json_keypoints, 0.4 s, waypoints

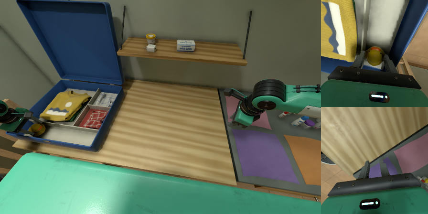R 455 -263 191, 18 0 -98, 91 -38 16, 30. L 337 744 68, 13 6 -99, -99 -1 -13, 58. Base. Head 9 52. Camera 128 13 649, 61 9 -78, 15 -99 0
{"right": {"points": [433.5, -263.3, 309.6, 432.0, -254.1, 187.4, 477.2, -272.8, 195.5]}, "left": {"points": [321.0, 736.2, 187.1, 298.4, 743.6, 63.2, 375.4, 744.1, 73.6]}, "base": [0.0, 0.0, 0.000], "head": [0.152, 0.899]}

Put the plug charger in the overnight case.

{"right": {"points": [433.6, -263.6, 309.6, 432.0, -254.1, 187.5, 477.2, -272.8, 195.5]}, "left": {"points": [326.3, 715.9, 285.9, 303.7, 723.2, 162.0, 380.7, 723.7, 172.4]}, "head": [0.149, 0.899]}
